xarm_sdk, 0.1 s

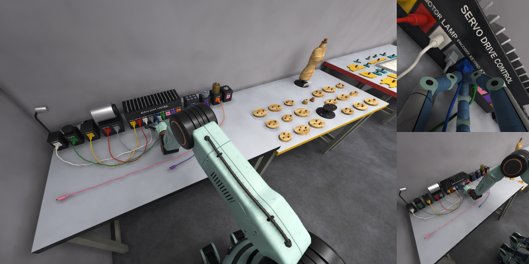R 745 160 46, 98 4 -19, 11 -92 37, 3, tips 0 -10 147, 7 4 146, -8 6 147. Base. Camera 45 181 681, 62 -24 -75, -37 -93 0
arm.set_servo_cartesian([744.7, 159.7, 46.2, 117.3, -65.1, 67.4])
arm.set_gripper_position(17)
arm.move_thumb(0.0, -10.0, 147.2)
arm.move_index(7.3, 4.5, 146.3)
arm.move_middle(-7.9, 5.7, 146.9)
base.move(0.0, 0.0, 0.0)

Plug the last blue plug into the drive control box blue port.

arm.set_servo_cartesian([752.7, 160.9, 45.2, 117.6, -65.1, 67.3])
arm.set_gripper_position(0)
arm.move_thumb(0.0, -3.0, 142.2)
arm.move_index(9.3, 4.5, 144.3)
arm.move_middle(-3.9, -0.3, 141.9)
base.move(0.1, 0.0, 0.0)
